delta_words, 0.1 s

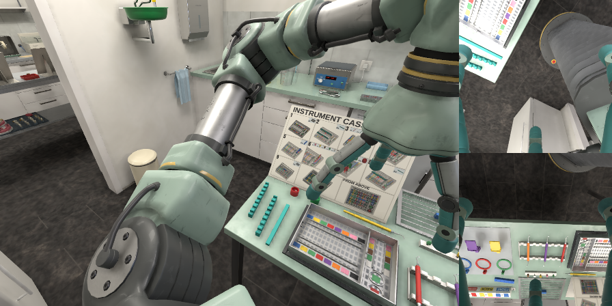R 425 280 -43, 0 100 0, -46 0 89, 142, tips 0 -82 147, 71 41 147, -71 41 147. L 201 214 211, 0 100 0, 46 0 -89, 142, tips 0 82 147, 71 -41 147, -71 -41 147. Base. Head 63 34. Camera 574, 0 56 83, 100 0 0

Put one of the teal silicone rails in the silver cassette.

R right 0 tipaway 0 L right 0 tipaway 0 B528484567
